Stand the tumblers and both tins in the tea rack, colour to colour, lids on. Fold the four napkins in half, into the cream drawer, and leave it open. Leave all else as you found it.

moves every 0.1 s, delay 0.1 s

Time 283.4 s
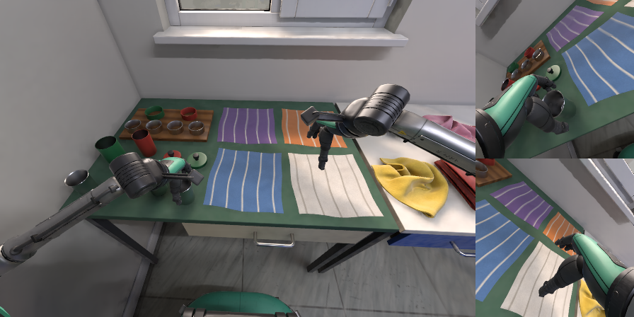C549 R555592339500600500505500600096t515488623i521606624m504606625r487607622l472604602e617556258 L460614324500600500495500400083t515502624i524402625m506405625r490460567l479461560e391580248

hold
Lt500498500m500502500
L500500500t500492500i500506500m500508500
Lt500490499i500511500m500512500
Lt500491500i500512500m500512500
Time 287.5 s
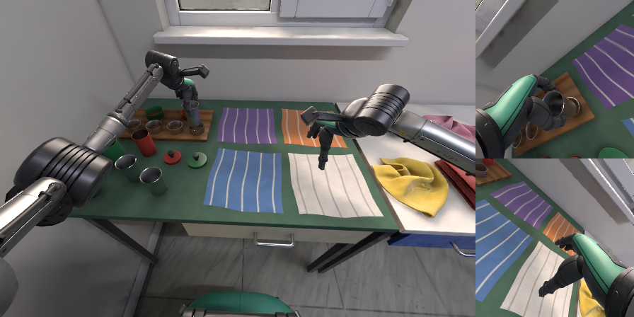C549 R554592339500600500505500600096t515488623i521606624m504606625r487607622l472604602e617556258 L457599402501600499495499400050t516487624i524423625m507421625r490458556l478459551e433560298

L499509502
hold
hold
hold
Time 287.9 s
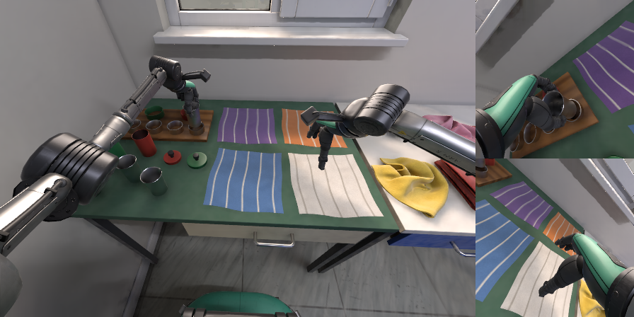C549 R555592339500600500505500600096t515488623i521606624m504606625r487607622l472604602e617556258 L457602403500600500495500400050t516487624i524423625m507421625r490458556l478459551e433560298

L500505499
L500510499
L500514499
L501513499
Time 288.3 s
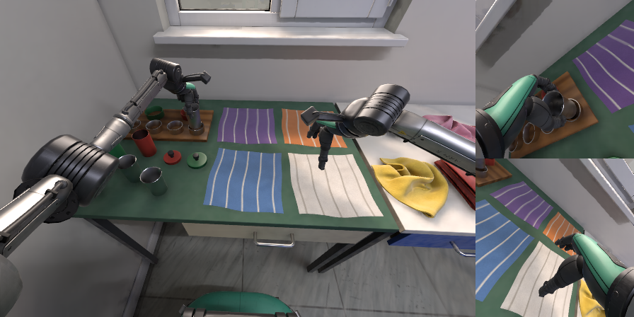C549 R555592339500600500505500600096t515488623i521606624m504606625r487607622l472604602e617556258 L457604403500600500495500400050t516487624i524423625m507421625r490458556l478459551e433561297

L501511499
L500507499
L499504499
hold
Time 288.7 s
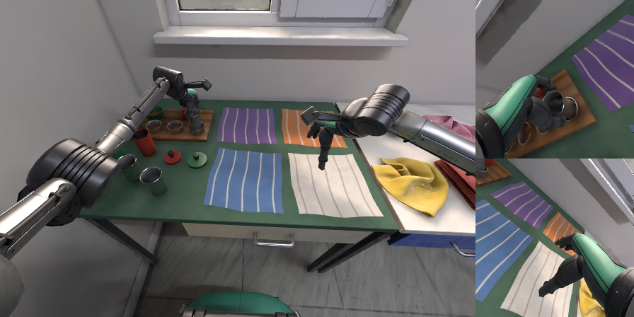C549 R555592339500600500505500600096t515488623i521606624m504606625r487607622l472604602e617556258 L457608403500600500495500400050t516487624i524423625m507421625r490458556l478459551e434563297

hold
hold
L500500499
L500502499
L500503499
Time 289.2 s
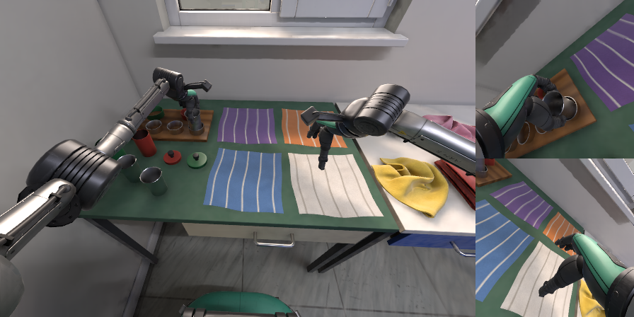C549 R555592339500600500505500600096t515488623i521606624m504606625r487607622l472604602e617556258 L457609403500600500495500400050t516487624i524423625m507421625r490458556l478459551e434563297

L500504499
L500503499
L500503500
L500505500
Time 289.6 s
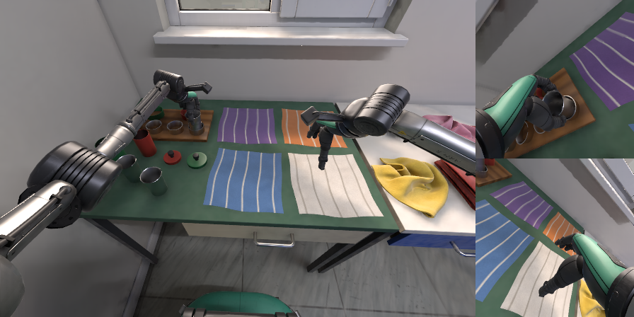C549 R555592339500600500505500600096t515488623i521606624m504606625r487607622l472604602e617556258 L457610403500600500495500400050t516487624i524423625m507421625r490458556l478459551e434564296

L500499500
hold
hold
hold
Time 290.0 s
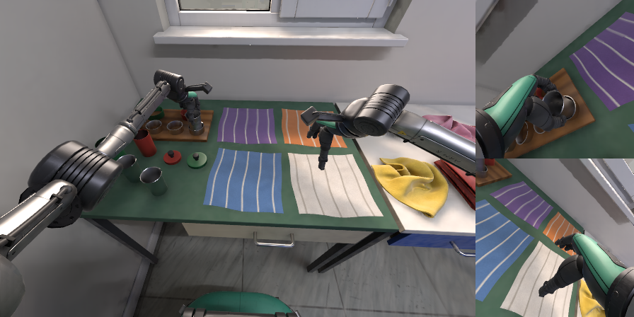C549 R555592339500600500505500600096t515488623i521606624m504606625r487607622l472604602e617556258 L457610403500600500495500400050t516487624i524423625m507421625r490458556l478459551e434564297

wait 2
L499500500t500488499i498506500m500507499r500499499l500499500
Lt500496500i499502500m500503500r500499500l500499500
Lt500501500i501500500m500499500r500501500l500501500
Lt500501500i501499500r500501500l500501500
Lt500501500i500498500m500498500
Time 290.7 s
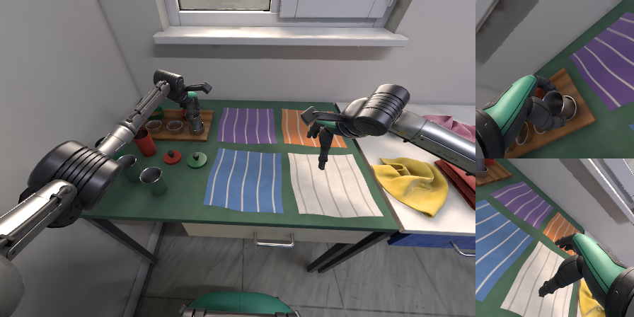C549 R555592339500600500505500600096t515488623i521606624m504606625r487607622l472604602e617556258 L457610403500600500495500400052t516488624i524422625m507420625r490458556l478458551e434564297

Lt500502500i500497500m500498500
Lt500505500i500494500m500495500r500500501l501500501
Lt499509500i500489500m500490500r500501502l500500503
Lt499511500i499487500m500488500r500501505l501501503
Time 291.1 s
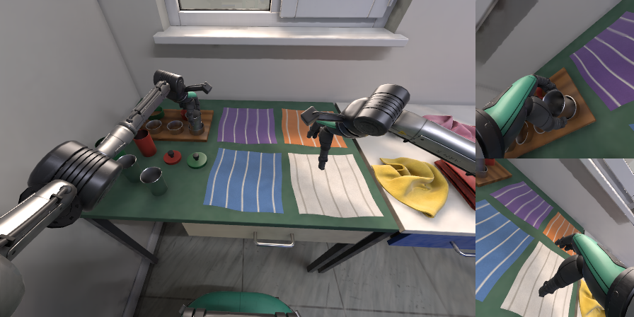C549 R555592339500600500505500600096t515488623i521606624m504606625r487607622l472604602e617556258 L457611403500600500495500400058t516491624i525418625m507417625r490458556l478459551e434564297

Lm500491500l501502506
Ll501501504
Lr500499504l500500504
Li500499500l500500502
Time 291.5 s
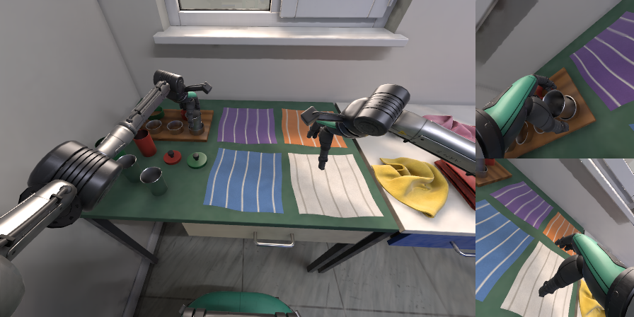C549 R555592339500600500505500600096t515488623i521606624m504606625r487607622l472604602e617556258 L457611403500600500495500400081t515502624i524406625m507405625r490459561l479461557e434564297

Lr500500502
Lr500500502
Lr500501501
Lr500501501
hold
L500496500
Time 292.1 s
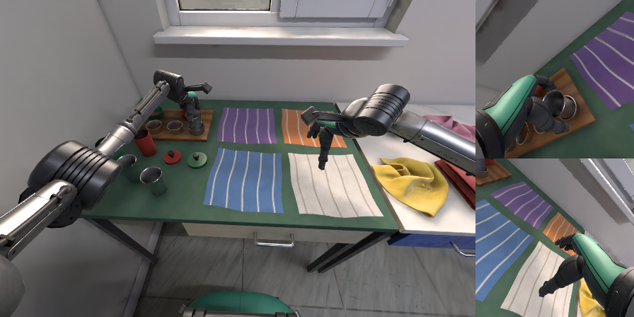C549 R555592339500600500505500600096t515488623i521606624m504606625r487607622l472604602e617556258 L457611403500600500495500400082t515502624i524405625m507405625r490460566l479461559e434564297

L500490500
L499483499
L498478497
L495478490
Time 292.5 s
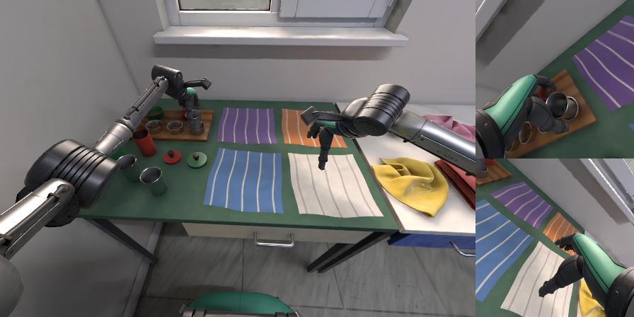C549 R555592339500600500505500600096t515488623i521606624m504606625r487607622l472604602e617556258 L457606403500600500495500400082t515502624i524405625m507405625r490460566l479461559e433563297

L491484477
L488492464
L487497455
L487499451
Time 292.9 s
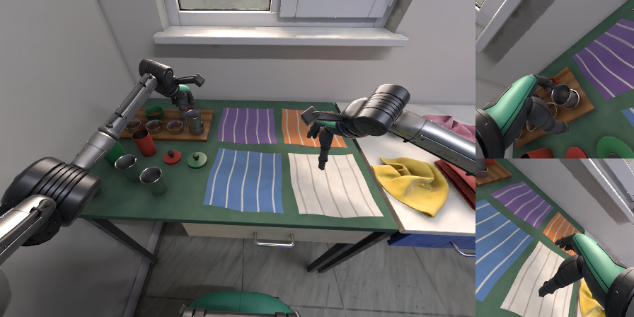C549 R555592339500600500505500600096t515488623i521606624m504606625r487607622l472604602e617556258 L453600390500600501495501400082t515502624i524405625m507405625r490460566l479461559e420571289

L487499449
L486498448
L485500448e463507464
L484501448
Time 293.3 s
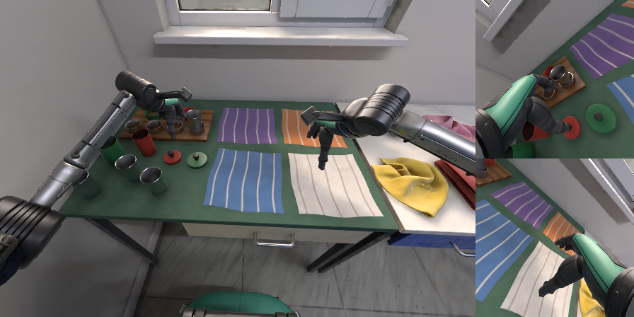C549 R555592339500600500505500600096t515488623i521606624m504606625r487607622l472604602e617556258 L448600372500600501495501400082t515502624i524405625m507405625r490460566l479461559e409577278

L484500449
L486500450
L486500452
L485501452
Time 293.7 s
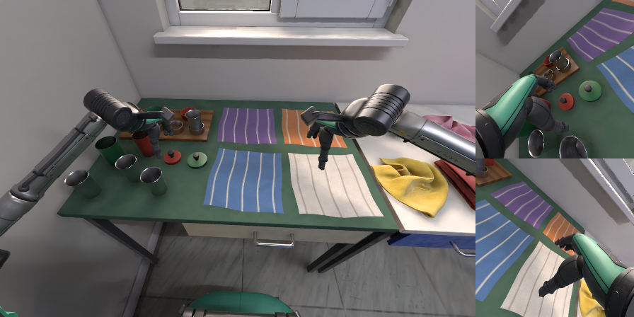C549 R555592339500600500505500600096t515488623i521606624m504606625r487607622l472604602e617556258 L442600352500600501495501400082t515502624i524405625m507405625r490460566l479461559e395577262

L485504452
L487510457
L490519471
L493526484
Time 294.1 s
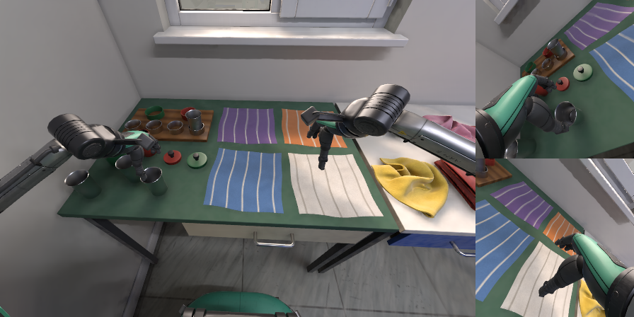C549 R555592339500600500505500600096t515488623i521606624m504606625r487607622l472604602e617556258 L436604334500600501495501400082t515502624i524405625m507405625r490460566l479461559e382569243

L496528494
L498524497
L500517499
L500510499
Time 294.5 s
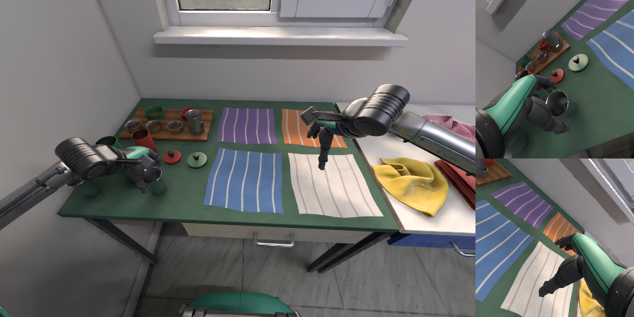C549 R555592339500600500505500600096t515488623i521606624m504606625r487607622l472604602e617556258 L435612332500600500495500400082t515502624i524405625m507405625r490460566l479461559e382570239

hold
hold
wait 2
Lt500497500i500502500m500502500
Lt500491500i500508500m500508500
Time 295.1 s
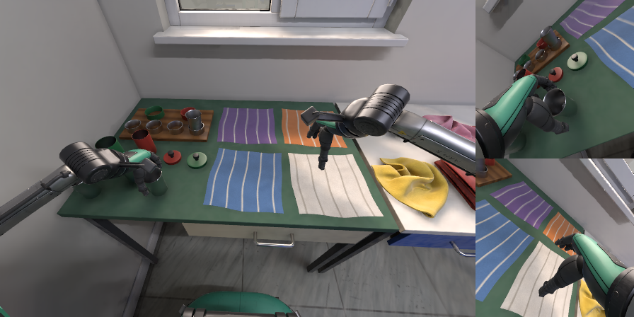C549 R555592339500600500505500600096t515488623i521606624m504606625r487607622l472604602e617556258 L435614332500600500495500400082t515502624i524405625m507405625r490460566l479461559e382571239

Lt500487500i500512500m500512500
L500500500t500487500i500512500m500512500
Lt500488500i500512500m500512500
Lt500499500i500501500m500501500
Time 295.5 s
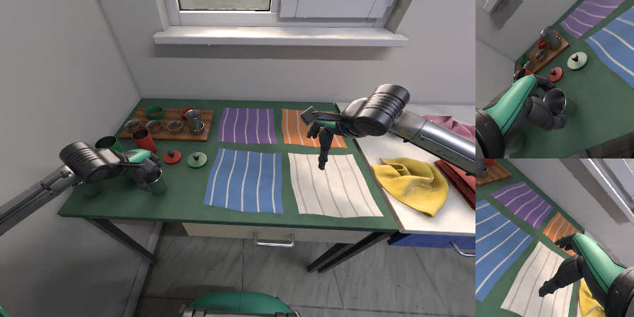C549 R555592339500600500505500600096t515488623i521606624m504606625r487607622l472604602e617556258 L435614332500600500495500400055t515488624i524418625m507418625r490460566l479461559e382571239

Lt500495500i500502500m500501500r500500499l500500499
Lt501489499i499504500m500503499r500500497l501500497
Lt501487498i499506499m499506498
Li499507499r500500497l501499497
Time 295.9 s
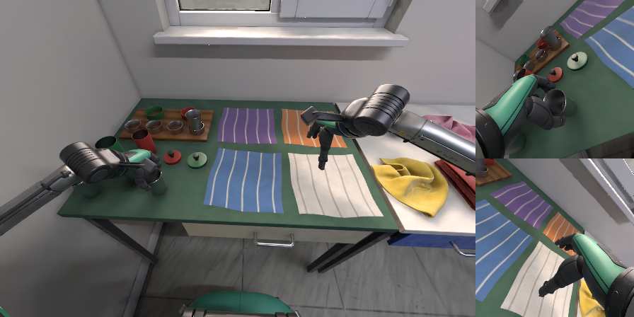C549 R555592339500600500505500600096t515488623i521606624m504606625r487607622l472604602e617556258 L435614332500600500495500400052t515486624i524419626m507419625r490460564l479461557e382571239

Lt500486498i499510499m500508498r500500497
Lm500508499l500500498
Lr500500497l500500498
hold
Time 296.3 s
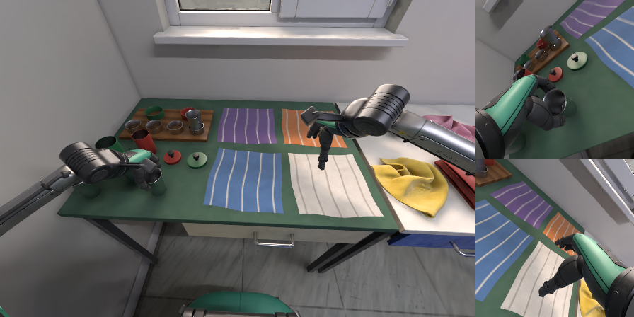C549 R555592339500600500505500600096t515488623i521606624m504606625r487607622l472604602e617556258 L435614332500600500495500400051t515486624i523420625m506421625r491460560l479460554e382571239

L500497500i500508499m500507499r500499497l500499498
L500491501
L499483502
L499476502r499499499l500499499
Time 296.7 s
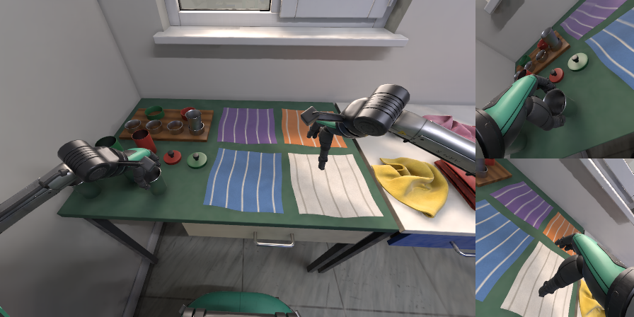C549 R555592339500600500505500600096t515488623i521606624m504606625r487607622l472604602e617556258 L435612332500600500495500400051t515486624i524420625m506421625r491459557l479459552e382571239

L500472501
L501472501
L501476501r500499499
L500483501
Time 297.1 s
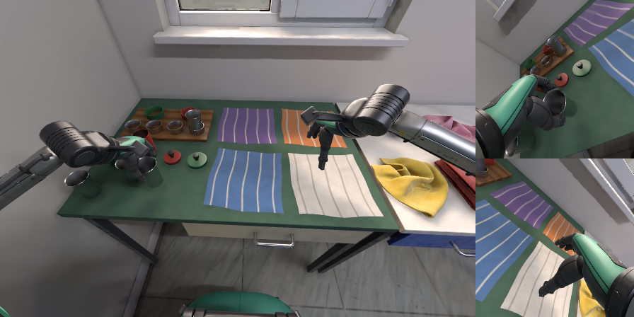C549 R555592339500600500505500600096t515488623i521606624m504606625r487607622l472604602e617556258 L435602332500600500495500400051t515486624i524420625m506421625r490458557l478458551e381568241

L500489501
hold
hold
hold
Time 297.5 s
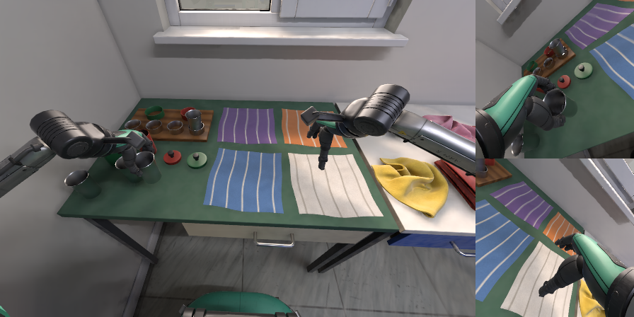C549 R555592339500600500505500600096t515488623i521606624m504606625r487607622l472604602e617556258 L435598333500600500495500400051t515486624i524420625m506421625r490458556l478458551e381567243

B502500500
B507498500
B515497499
L501500502 B524495499
B532493499
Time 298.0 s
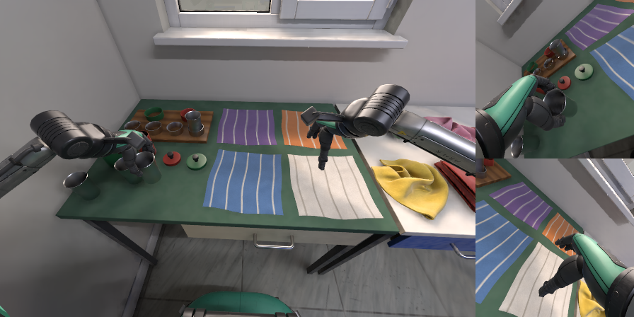C549 R555592340500600501505499600096t515488623i521606624m504606625r487607622l472604602e617556260 L435598333500600500495500400051t515486624i524420625m506421625r490458556l478458551e381567246

B537492499
B540492498
B540492498
B538491498
